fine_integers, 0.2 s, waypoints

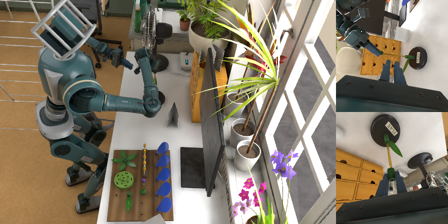R 510 -2 975, 50 28 -82, -49 87 0, 19. L 401 109 945, 54 -80 -24, -14 20 -97, 11. Base. Camera -127 -1315 2111, 35 61 -71, 89 -44 6
50960,-249,97476,-6357,24603,2056,1879,40147,10948,94535,-6555,21275,-16628,1108,0,0,0

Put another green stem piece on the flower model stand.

51047,-165,96960,-6356,24608,2054,1291,40164,10950,94557,-6555,21275,-16629,1108,11,-2,-2
